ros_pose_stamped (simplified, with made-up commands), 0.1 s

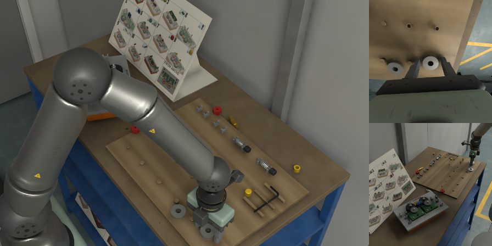R 398 -211 26, 0 0 -100, 17 -99 0, 54. Base. Camera -39 -680 1040, 43 56 -71, 80 -61 0
pose: {position: {x: 0.3980, y: -0.2113, z: 0.0263}, orientation: {x: -0.996, y: -0.084, z: 0.001, w: 0.002}}
gripper: {position: 0.0541}
base: {forward: 0.0000, left: 0.0000, turn_left: 0.000}

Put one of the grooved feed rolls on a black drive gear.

gripper: {position: 0.0281}
base: {forward: 0.0000, left: 0.0002, turn_left: 0.000}
